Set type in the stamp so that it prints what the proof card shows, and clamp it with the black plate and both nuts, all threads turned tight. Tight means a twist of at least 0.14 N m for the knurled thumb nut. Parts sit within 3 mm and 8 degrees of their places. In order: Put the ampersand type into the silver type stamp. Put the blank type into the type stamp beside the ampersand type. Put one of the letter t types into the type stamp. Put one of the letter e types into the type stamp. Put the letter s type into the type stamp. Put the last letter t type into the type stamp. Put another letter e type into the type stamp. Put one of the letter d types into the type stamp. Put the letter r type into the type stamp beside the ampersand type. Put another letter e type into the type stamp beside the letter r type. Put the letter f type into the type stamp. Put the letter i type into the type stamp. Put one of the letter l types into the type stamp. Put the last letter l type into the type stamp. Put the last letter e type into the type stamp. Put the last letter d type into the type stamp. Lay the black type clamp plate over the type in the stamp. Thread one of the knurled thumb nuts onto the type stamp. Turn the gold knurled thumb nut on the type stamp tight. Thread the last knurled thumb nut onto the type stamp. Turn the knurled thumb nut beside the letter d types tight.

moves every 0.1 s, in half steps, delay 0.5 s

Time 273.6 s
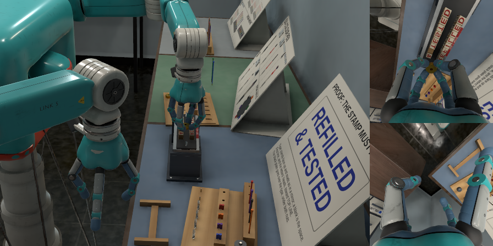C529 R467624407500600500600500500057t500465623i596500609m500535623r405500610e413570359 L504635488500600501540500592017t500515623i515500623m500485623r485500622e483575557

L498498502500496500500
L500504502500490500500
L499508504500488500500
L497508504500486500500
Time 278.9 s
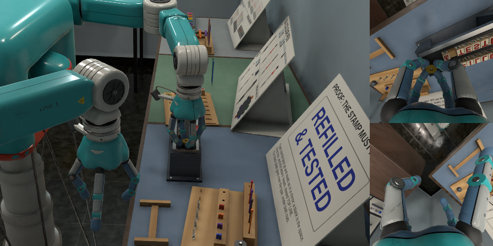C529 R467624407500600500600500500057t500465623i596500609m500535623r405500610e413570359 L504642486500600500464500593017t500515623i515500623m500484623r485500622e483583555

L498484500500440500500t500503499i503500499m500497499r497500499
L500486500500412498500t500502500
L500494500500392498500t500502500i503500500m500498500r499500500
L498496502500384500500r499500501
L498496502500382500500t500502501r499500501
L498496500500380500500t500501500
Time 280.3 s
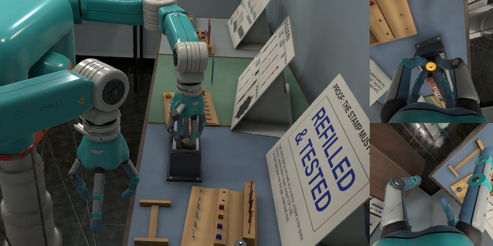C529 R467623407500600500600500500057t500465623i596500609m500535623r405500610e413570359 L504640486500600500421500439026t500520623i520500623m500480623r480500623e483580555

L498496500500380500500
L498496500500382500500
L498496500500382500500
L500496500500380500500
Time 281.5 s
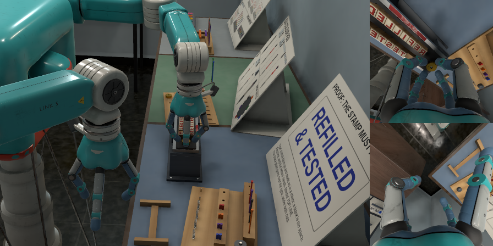C529 R467623407500600500600500500057t500465623i596500609m500535623r405500610e413570359 L504641486500600500600500508026t500520623i520500623m500480623r480500623e483579555

L498506500500414500500
L500504502500450500500
hold
hold
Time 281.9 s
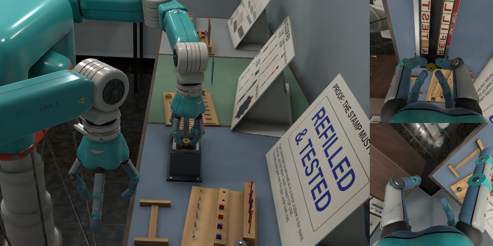C529 R467623407500600500600500500057t500465623i596500609m500535623r405500610e413570359 L504641486500600500548500588026t500520623i520500623m500480623r480500623e482577554

L498496500500500500500
Lt500496500i496500500m500504500r504500500
L498496500500502500500m500505500r505500500
L498494500500506498500t500496500i495500500r505500500
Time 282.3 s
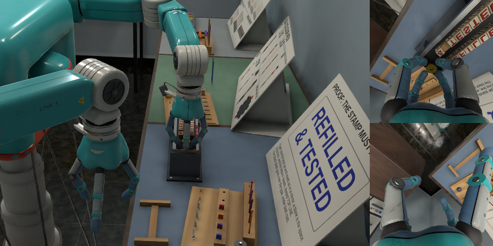C529 R467623407500600500600500500057t500465623i596500609m500535623r405500610e413570359 L504642486500600500499500600026t500520623i520500623m500480623r480500623e482577554

L498494502500514498500t500496500i495500500m500505500r505500500
L498496502500528500500t500498500i497500499m500503499r503500499
L498496500500564500500t500495497i492500495m500509495r509500495
L498498500500600500500t500491495i487500493m500515492r515500492
L498496502500616500500t500490494i485500492m500515491r515500491
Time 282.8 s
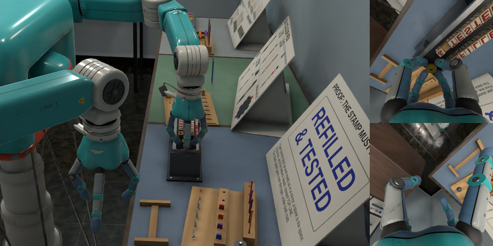C529 R467623407500600500600500500057t500465623i596500609m500535623r405500610e413570359 L504642486500600500499500600021t500517623i518500623m500483623r483500623e482577554

L498494502500618500500t500491495i486500493m500514492r514500492
L498496502500620500500
L498496502500618500500m500514493
L498494502500618500500
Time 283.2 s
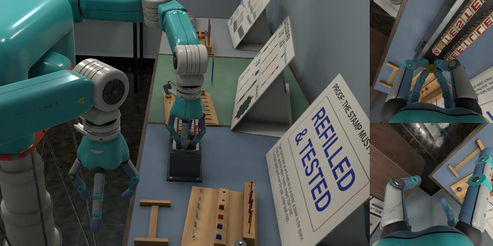C529 R467623407500600500600500500057t500465623i596500609m500535623r405500610e413570359 L504642486500600500525500597019t500516623i516500623m500484624r484500624e482578554

L498494502500620500500
L498494502500620500500
L498494502500618500500
L498494502500618500500
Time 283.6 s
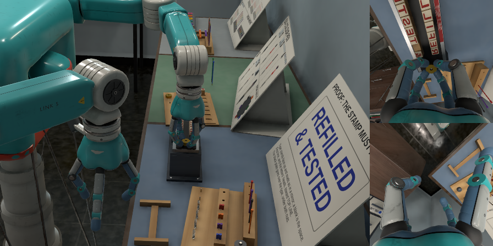C529 R467624407500600500600500500057t500465623i596500609m500535623r405500610e413570359 L504642486500600500595500532017t500515622i515500622m500485622r485500623e483579554

L498494502500618500500
L498496502500618500500
L498496502498620500500
L498494502498620500500
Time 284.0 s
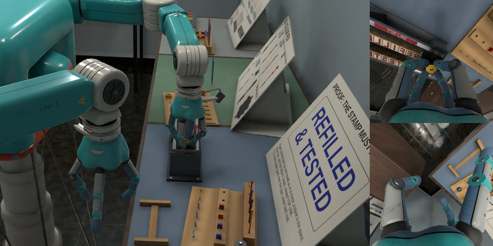C529 R467624407500600500600500500057t500465623i596500609m500535623r405500610e413570359 L504642486500600500585500447017t500515622i515500622m500485623r485500623e483580554

L498494502500620500500
L498494500500620500500
L498494500500618500500
L498494502500618500500
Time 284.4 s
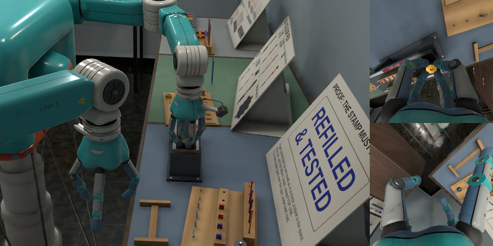C529 R467624407500600500600500500057t500465623i596500609m500535623r405500610e413570359 L504642486500600500512500401017t500515622i515500622m500485622r485500623e483581555

L498494502500618500500
L498494502500618500500
L498494502500618500500
L498496502500620500500
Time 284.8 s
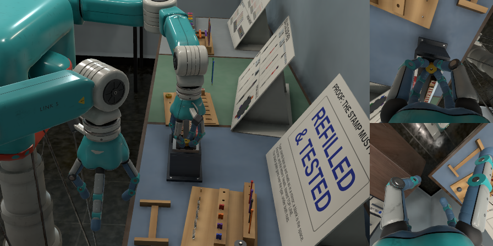C529 R467624407500600500600500500057t500465623i596500609m500535623r405500610e413570359 L504642486500600500430500429017t500515622i515500623m500485623r485500622e483582555

L498496500500620500500
L498494502500618500500
L498494502500610500500
L498496502500570500500
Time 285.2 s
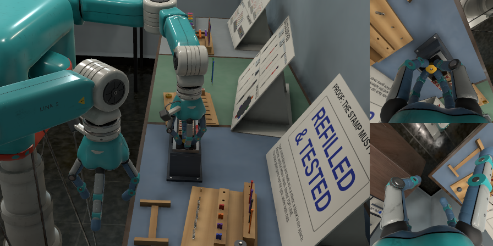C529 R467624407500600500600500500057t500465623i596500609m500535623r405500610e413570359 L504642486500600500400500509017t500515622i516500623m500485623r485500622e483582555

L498496502500526500500
L498494502
hold
Lt500494497i490500495m500511495r510500495
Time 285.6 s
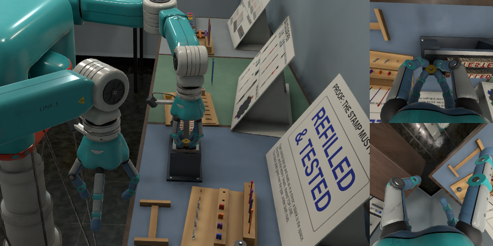C529 R467624407500600500600500500057t500465623i596500609m500535623r405500610e413570359 L504642486500600500444500583017t500515622i515500623m500485623r485500622e483583555

L498492502500498500500t500498499i496500498m500504498r504500498
L498490502500492500500t500501500i501500500m500499500r499500500
L498486502500468500500t500502500i502500500m500498500r498500500
L498484502500440500500t500502500i502500500m500498500r498500500
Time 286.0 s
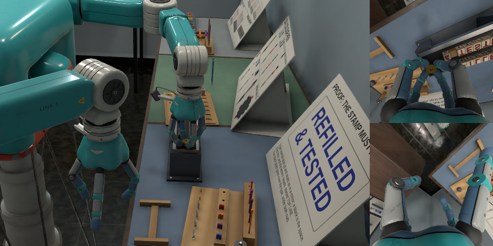C529 R467624407500600500600500500057t500465623i596500609m500535623r405500610e413570359 L504643486500600500463500593017t500515622i516500623m500485623r485500622e483583555

L498486500500412498500t500502500
L498492500500392498500t500501500m500499500r498500500
L498496500500384500500t500501500i502500500m500498500r498500500
L498498500500382500500t500501500
L498496500500380500500t500502501
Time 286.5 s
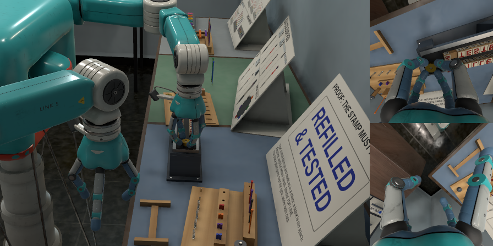C529 R467623407500600500600500500057t500465623i596500609m500535623r405500610e413569359 L504641486499600500442500581022t500517622i518500623m500482623r483500623e483582555

L498496500500380500500r499500500
L500496500500382500500
L498496500500382500500
L498496500500382500500
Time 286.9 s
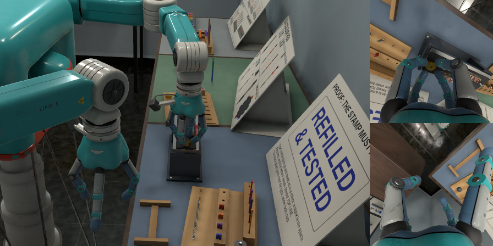C529 R467623407500600500600500500057t500465623i596500609m500535623r405500610e413570359 L504640486500600500402500522024t500518622i519500623m500481623r481500623e483581555

L500498502500382498500
L500498502500380498500
L498496500500380500500
L498496500500382500500
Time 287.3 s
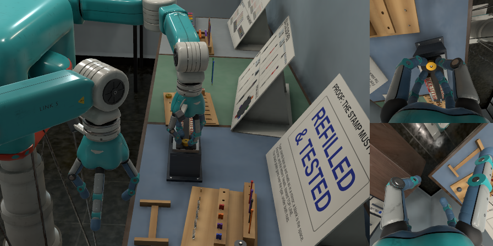C529 R467623407500600500600500500057t500465623i596500609m500535623r405500610e413570359 L504640486499600500422500438027t500520623i520500623m500480623r480500623e483580554

L498496500500382500500
L498496500500382500500
L498496500500380500500
L498496500500380498500
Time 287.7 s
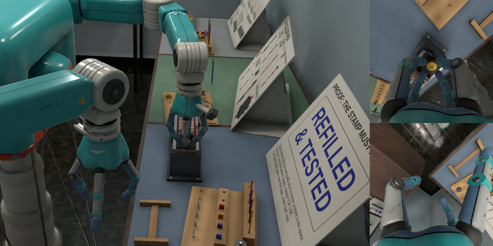C529 R467623407500600500600500500057t500465623i596500609m500535623r405500610e413570359 L504640486500600500510500401027t500520623i520500623m500480623r480500623e483579555

L498496500500382498500
L498496500500382500500
L498496500500382500500
L498496500500382500500
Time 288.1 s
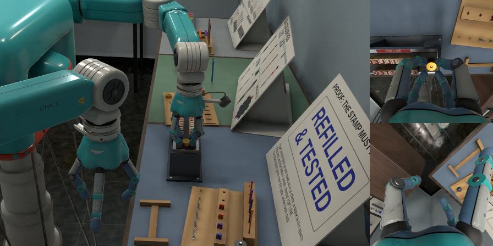C529 R467623407500600500600500500057t500465623i596500609m500535623r405500610e413570359 L504640486500600500584500445027t500520623i520500623m500480623r480500623e483578554

L498496500500382500500
L498498502500382500500
L498500502500384500500e500500498
L500504500500396500500
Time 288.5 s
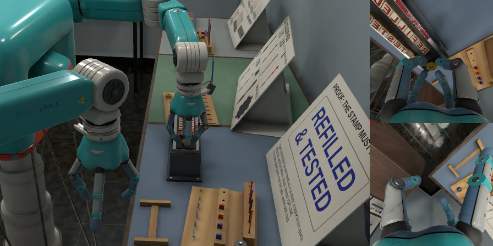C529 R467623407500600500600500500057t500465623i596500609m500535623r405500610e413570359 L504640486500600500595500531027t500520623i520500623m500480623r480500623e482577554

L500506500500414500500
L498504500500450500500
L498500500500482500500
hold
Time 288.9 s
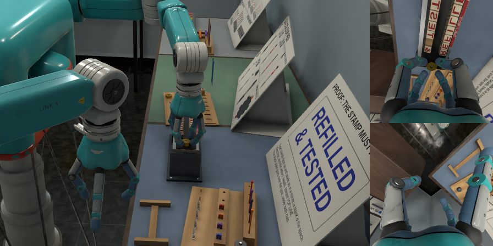C529 R467624407500600500600500500057t500465623i596500609m500535623r405500610e413570359 L504641486500600500537500593027t500520623i520500623m500480623r480500623e482575554

hold
L498496502500502500500t500495500i496500500m500504500r503500500
L498494502500506500500m500505500r504500500
L500496502500516500500t500494500i496500500m500505500r504500500
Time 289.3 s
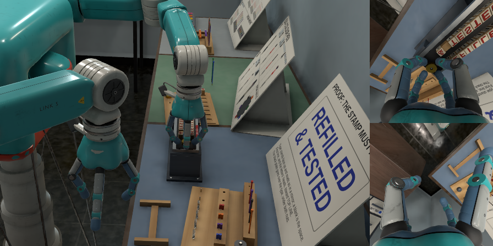C529 R467623407500600500600500500057t500465623i596500609m500535623r405500610e413570359 L504642486500600500497500600027t500520623i520500623m500480623r480500623e482576553

L500496500500530500500t500494500i495500500m500505500r504500500
L500496500500564500500t500500499i499500500m500501499r505500500
L498498502498600500500t500496498i496500498m500505498r503500499
L498498502498616500500t500492496i491500495m500511495r508500496
